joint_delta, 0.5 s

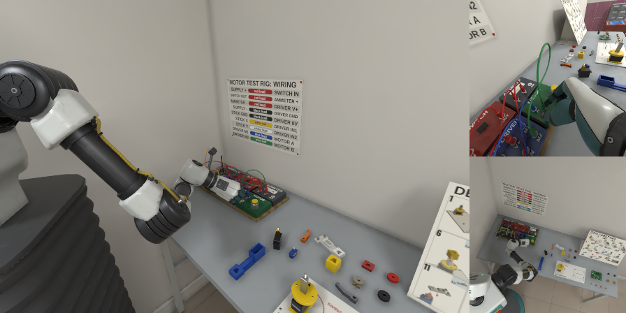R joints -12 31 89 -22 -86 159, 299 -585 75, 45 -47 -75, -73 -69 0, 1, tips 16 34 125, 16 55 126, 6 44 67, -10 41 61, -21 40 55. Torso joints 452. Base. Camera -463 -476 580, 91 -11 -41, -15 -99 -7

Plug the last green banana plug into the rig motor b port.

R506491480491515503499t501507498i501493498m500500500l500500500 B500500500
